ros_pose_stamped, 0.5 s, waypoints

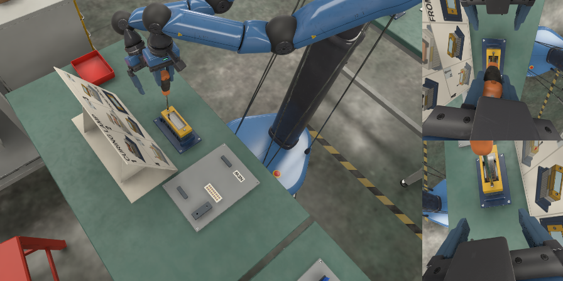R 512 -294 952, 0 57 -82, 100 0 -1, 92. L 520 -200 1077, 1 0 -100, -98 19 -1, 31. Base. Camera 844 347 1824, -35 -34 -88, -76 65 5
right_pose: {position: {x: 0.5123, y: -0.2942, z: 0.9523}, orientation: {x: -0.676, y: -0.673, z: -0.211, w: 0.215}}
right_gripper: {position: 0.0916}
left_pose: {position: {x: 0.5200, y: -0.2004, z: 1.0767}, orientation: {x: -0.638, y: 0.770, z: -0.004, w: 0.004}}
left_gripper: {position: 0.0309}
base: {forward: 0.0000, left: 0.0000, turn_left: 0.000}

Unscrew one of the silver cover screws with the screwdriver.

right_pose: {position: {x: 0.5122, y: -0.2941, z: 0.9524}, orientation: {x: -0.676, y: -0.673, z: -0.212, w: 0.214}}
left_pose: {position: {x: 0.5203, y: -0.2008, z: 1.0709}, orientation: {x: -0.638, y: 0.770, z: -0.004, w: 0.004}}
left_gripper: {position: 0.0005}
base: {forward: 0.0001, left: -0.0001, turn_left: 0.000}
